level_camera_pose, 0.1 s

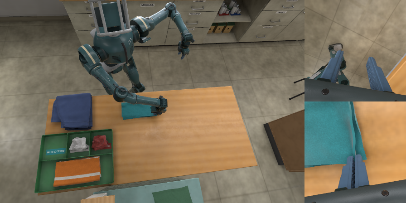R 127 1286 434, -17 98 -2, 98 18 12, 2. L 337 1147 909, 0 100 -1, 35 -1 -94, 44. Base. Camera 1323, 7 92 38, 100 -8 0
R532821358483598498598518512002 L584787477500600499535499406044 B500500500

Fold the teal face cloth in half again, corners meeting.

R532824358480598498597520511000
